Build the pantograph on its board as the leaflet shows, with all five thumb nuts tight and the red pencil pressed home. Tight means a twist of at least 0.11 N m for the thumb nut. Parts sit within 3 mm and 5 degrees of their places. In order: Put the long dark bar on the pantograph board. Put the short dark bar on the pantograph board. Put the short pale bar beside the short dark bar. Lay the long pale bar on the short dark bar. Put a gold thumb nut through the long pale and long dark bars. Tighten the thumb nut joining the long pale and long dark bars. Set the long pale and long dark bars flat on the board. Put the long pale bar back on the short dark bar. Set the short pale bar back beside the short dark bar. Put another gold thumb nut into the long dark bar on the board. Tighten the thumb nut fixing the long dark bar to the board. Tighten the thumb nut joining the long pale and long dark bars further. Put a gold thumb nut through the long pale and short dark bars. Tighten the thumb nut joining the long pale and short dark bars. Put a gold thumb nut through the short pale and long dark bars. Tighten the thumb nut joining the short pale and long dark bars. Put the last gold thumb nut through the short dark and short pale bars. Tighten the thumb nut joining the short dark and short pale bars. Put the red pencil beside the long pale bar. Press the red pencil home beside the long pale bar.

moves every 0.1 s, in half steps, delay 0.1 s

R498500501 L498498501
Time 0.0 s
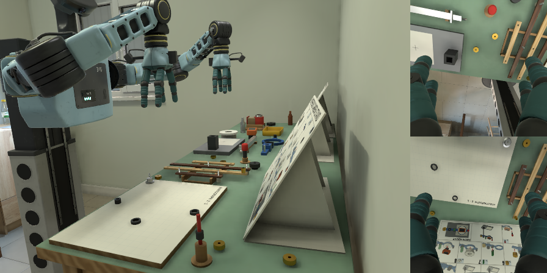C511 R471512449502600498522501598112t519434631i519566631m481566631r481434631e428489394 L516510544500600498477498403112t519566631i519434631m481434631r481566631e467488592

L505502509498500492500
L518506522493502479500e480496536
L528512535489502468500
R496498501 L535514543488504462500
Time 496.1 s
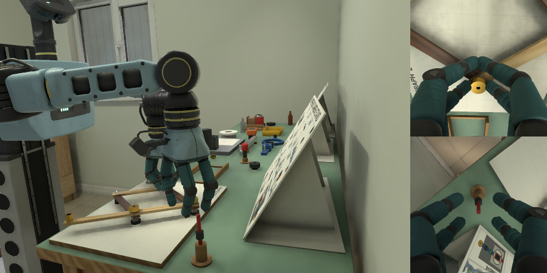C511 R490552373503600500447502585035t519474631i519526631m481526631r481473631e414500382 L470568443498600500407498537000t519505630i519494630m481483630r481516631e454506518

L492500507500550500500
L492500509500550500500
L492498509500548500500
L494498508500548500500
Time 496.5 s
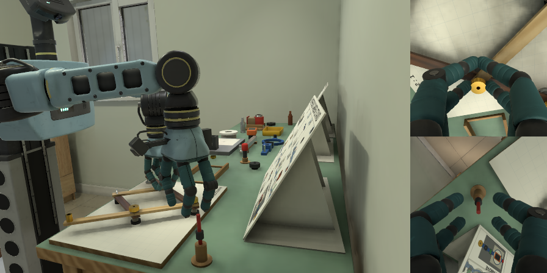C511 R490552373503600500447502585035t519474631i519526631m481526631r481473631e414500382 L469568444498600501424498564000t519505630i519494630m481483630r481516631e454505519

L494500508500548500500
L494500508500548500500
L495500510500548500500
L497500509500546500500
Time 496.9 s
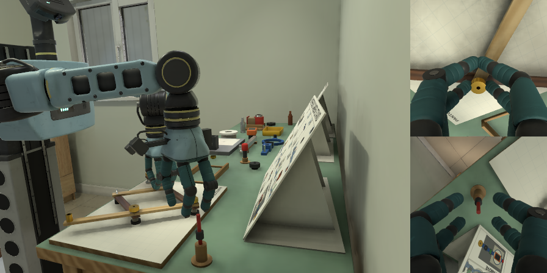C511 R490552373503600500447502585035t519474631i519526631m481526631r481473631e414500382 L468568444499600501445498583000t519505630i519494630m481484630r481516631e455505520

L496500508500534500500
hold
hold
hold
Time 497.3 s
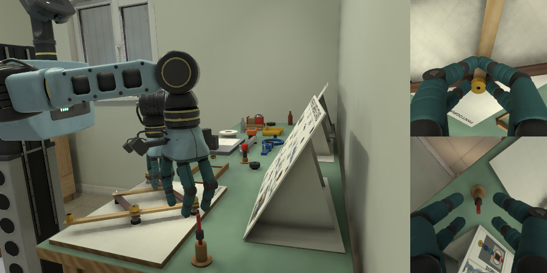C511 R490552373503600500447502585035t519474631i519526631m481526631r481473631e414500382 L467568445499600502464498593000t519505630i519494630m481484630r481516631e455505521

hold
Lt500494497i500511494m500513495r500487495
Lt500505499i500499498m500505498r500495497
Lt500516501i500486501m500495500r500505500
Lt500519501i500482501m500492500r500508500
Lm500491501r500509501
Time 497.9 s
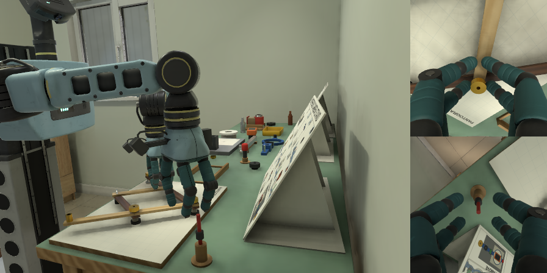C511 R490552373503600500447502585035t519474631i519526631m481526631r481473631e414500382 L467568445499600502464498593004t519511630i519491629m481482630r481518630e455505521

Lm500494501r500506501
Lm500498500r500502500
hold
L500496506t500512500i500487500m500489500r500511500
L500494513m500488500r500512500
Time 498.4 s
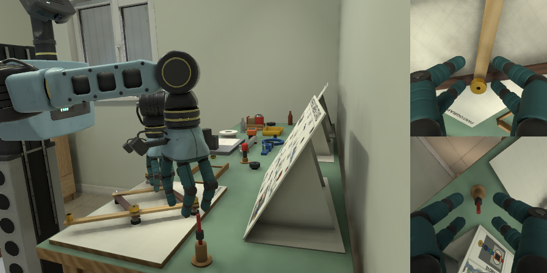C511 R490552373503600500447502585035t519474631i519526631m481526631r481473631e414500382 L467568445499600502464498593033t519525631i519476631m481475631r481525631e455505521

L499494515500476500500
L497496511500436500500
L498498507500396500500
L499498503500374500500
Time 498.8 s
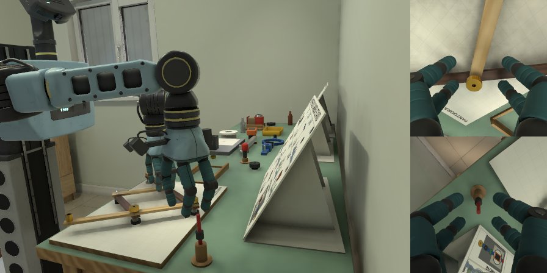C511 R490552373503600500447502585035t519474631i519526631m481526631r481473631e414500382 L467567446499600502458498591056t519536631i519464631m481464631r481536631e456505523

L499498503500368500500
L499498503498366501500
L499498504497366499500e499512503
L499498503499366498500
